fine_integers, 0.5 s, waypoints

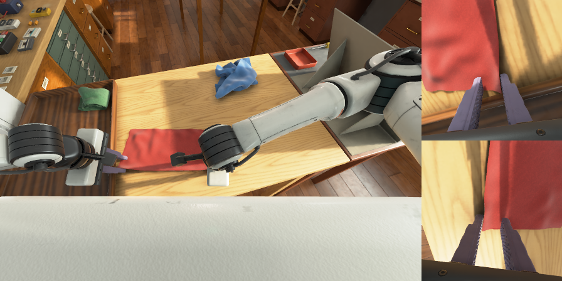R 328 -16 18, 26 0 -97, 97 -1 26, 30. L 330 290 18, 26 0 -97, -97 1 -26, 30. Base. Head 0 60. Camera 137 0 505, 50 0 -87, 0 -100 0
32850,-1643,1846,20911,20702,2721,3006,33006,28965,1839,-20748,20897,-2719,2978,0,0,0,14,10459

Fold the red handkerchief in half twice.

32494,-1635,5050,21753,21549,1148,3010,33169,28789,5054,-21617,21741,-1149,2994,0,-7,-1,14,10457
